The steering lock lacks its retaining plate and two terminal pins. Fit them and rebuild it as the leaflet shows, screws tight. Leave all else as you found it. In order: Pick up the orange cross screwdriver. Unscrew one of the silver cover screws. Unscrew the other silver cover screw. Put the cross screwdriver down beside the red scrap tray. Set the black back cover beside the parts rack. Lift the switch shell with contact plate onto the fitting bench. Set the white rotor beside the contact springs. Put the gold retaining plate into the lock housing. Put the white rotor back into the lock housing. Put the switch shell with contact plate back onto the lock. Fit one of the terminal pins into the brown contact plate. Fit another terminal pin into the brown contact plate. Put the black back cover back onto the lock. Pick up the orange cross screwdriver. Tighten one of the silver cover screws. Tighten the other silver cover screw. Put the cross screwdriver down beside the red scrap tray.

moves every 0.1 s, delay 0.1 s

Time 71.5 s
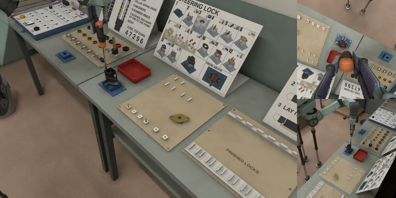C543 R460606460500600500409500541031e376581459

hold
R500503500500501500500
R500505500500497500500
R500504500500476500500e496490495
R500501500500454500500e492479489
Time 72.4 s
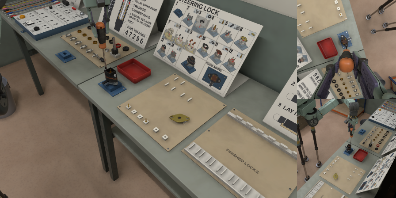C543 R460607460500600500411500454031e373573455

R500501500500442500500e500501501
R500501500500442500500e500500500
R500501500500441500500e500502501
R500501500500441500500e501504502
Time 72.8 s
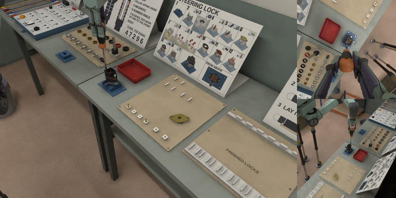C543 R460607460500600500477501403031e373572454

R500501500499441500500e500498499
R500501500499442500500e499499500
R500502500500441500500e500501501
R500501500500442500500e500501500
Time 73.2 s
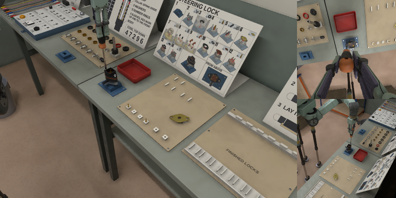C543 R459607460500600500560500420031e373572454

R500501500500442500500e500503501
R500501500500442500500e499500500
R500501500500442500500e499498499
R500501500500441500500e500502501
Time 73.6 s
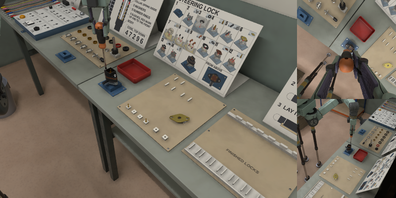C543 R459607460500600500600500495031e373572454

R501501500500441500500e501503502
R501501500500440500500e500499500
R501501500500440500500
R500501500500445499500e497493495
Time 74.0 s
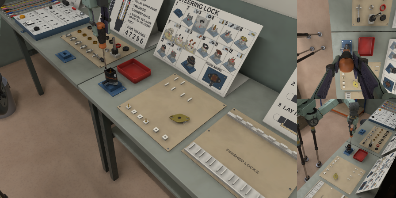C543 R460607460500600500568500573031e373572454

R500498500500465500500e500502500
R500496500500492500500
R500496500500522500500
R500497500500546500500
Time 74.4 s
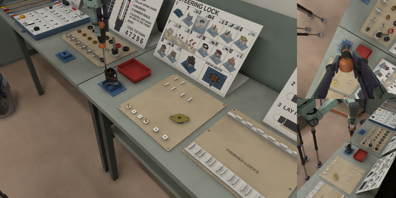C543 R460607460500600500535500594031e373571453

R500499500500558500500
R500500500500560500500e506518511
R500500500500559500500
R500500500500559500500e503507504
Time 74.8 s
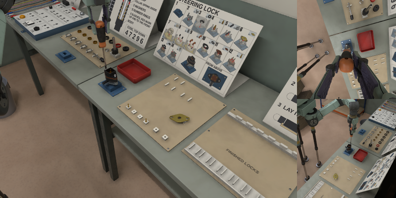C543 R459606460500600500594500533031e375578458

R500500500500558500500e501500500
R500500500500559500500e501500500
R500500500500559500500e500500500
R500500500500558500500e499498499
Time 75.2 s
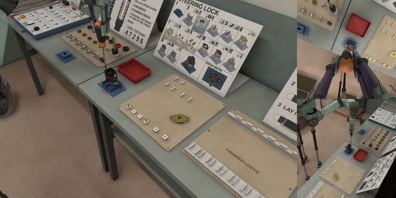C543 R460606460500600500586500450031e376580459

R500499500500559500500e499499499
R500500500500559500500e500500500
R500500500500559500500e500502501
R500500500500558500500e499500500
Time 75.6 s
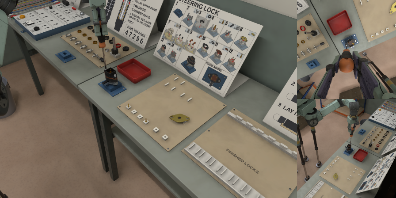C543 R460606460500600500517500401031e376580459

R500500500500559500500e501502501
R500500500500559500500e500500500
R500500500500559500500e500500500
R500499500500559500500e500500500
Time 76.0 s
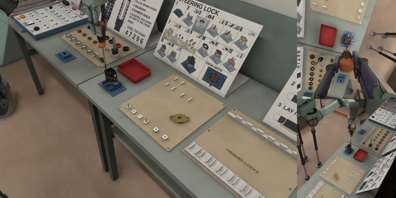C543 R460606460500600500435500424031e377580459

R501499500500559500500e499498499
R501500500500558500500e500499500
R500500500500559500500e500500500
R500500500500555500500e501502501
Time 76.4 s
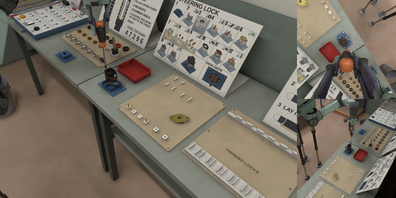C543 R460606460500600500400500500031e376580459

R500500500500535500500e500500500
R500500500500513500500
hold
hold
